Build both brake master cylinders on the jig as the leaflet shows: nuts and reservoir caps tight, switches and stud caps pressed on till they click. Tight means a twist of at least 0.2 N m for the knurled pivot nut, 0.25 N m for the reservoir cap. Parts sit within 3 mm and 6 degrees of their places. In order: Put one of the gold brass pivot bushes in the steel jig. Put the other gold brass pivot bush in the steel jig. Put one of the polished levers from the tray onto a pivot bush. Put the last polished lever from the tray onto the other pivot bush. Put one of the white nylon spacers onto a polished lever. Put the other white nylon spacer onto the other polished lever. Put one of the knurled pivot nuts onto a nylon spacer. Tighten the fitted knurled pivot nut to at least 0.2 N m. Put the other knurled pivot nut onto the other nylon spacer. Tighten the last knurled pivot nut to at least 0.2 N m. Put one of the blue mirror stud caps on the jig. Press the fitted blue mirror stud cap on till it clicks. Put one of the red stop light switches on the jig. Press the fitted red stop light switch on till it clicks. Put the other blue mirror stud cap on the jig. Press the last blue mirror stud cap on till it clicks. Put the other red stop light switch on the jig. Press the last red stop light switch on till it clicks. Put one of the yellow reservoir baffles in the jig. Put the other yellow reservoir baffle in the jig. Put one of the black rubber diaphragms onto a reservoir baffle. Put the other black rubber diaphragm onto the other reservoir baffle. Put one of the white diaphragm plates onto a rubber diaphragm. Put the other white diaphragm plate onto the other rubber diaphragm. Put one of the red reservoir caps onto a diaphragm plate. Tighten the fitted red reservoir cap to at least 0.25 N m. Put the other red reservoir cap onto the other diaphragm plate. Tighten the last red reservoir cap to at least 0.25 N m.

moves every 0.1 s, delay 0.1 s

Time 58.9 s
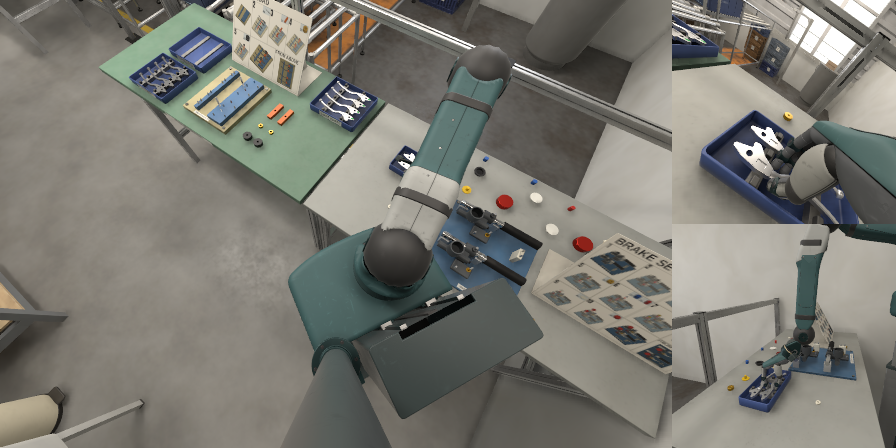C568 R578724397487599510563500578011t515532625i524557626m507559626e562585354 E475568

Rt501509497i499498498m499496498
Rt501513496i499497498m500495498
hold
R500498500i499495498m500495498
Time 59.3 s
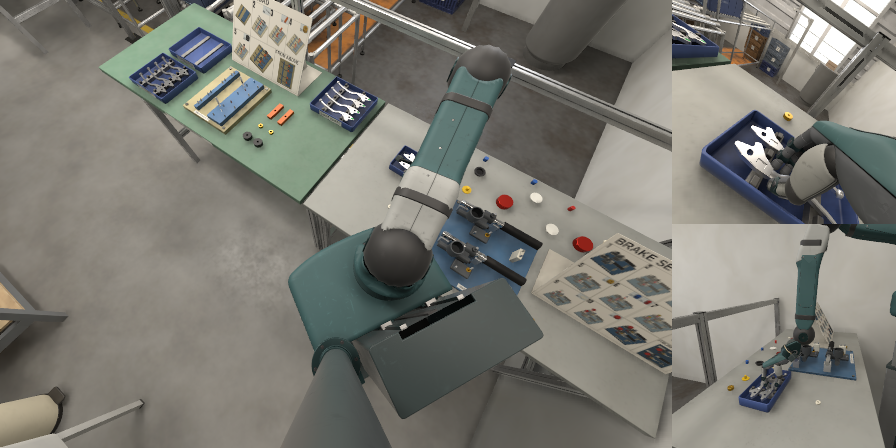C568 R578724397487599510563500578009t515534624i524558625m506558625e562585354 E475568

R500490500i499494498
R500479500
R502467498
R505459494499500499500
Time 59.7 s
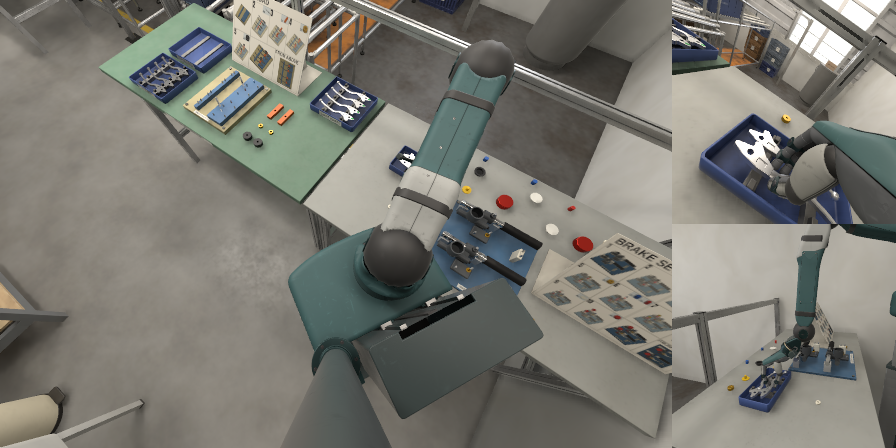C568 R578718397488599510563500578009t515534624i524557625m507558625e561578351 E475568

R509458488498500498500
R513461483498500498500
R517464480497500497500
R520465479496499496500
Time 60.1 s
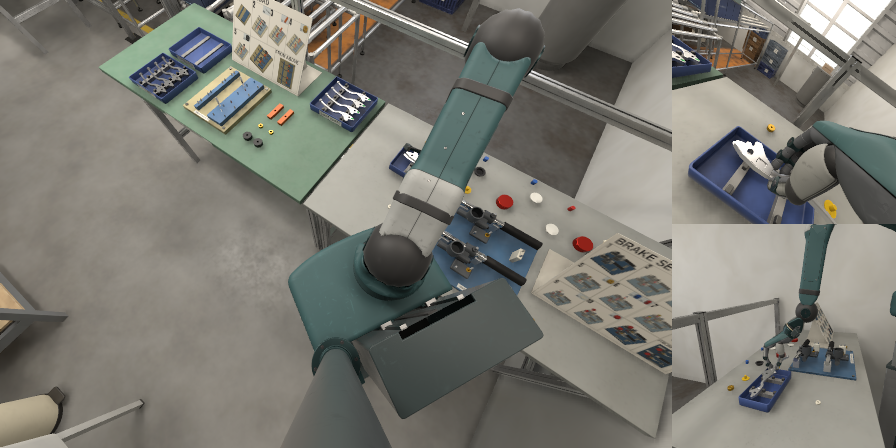C568 R582701391491599508563500578009t515534624i524557625m507558625e561562341 E475568

R521465477496498495500
R519466477496498495500
R516472479496498495500
R513479483497498496500
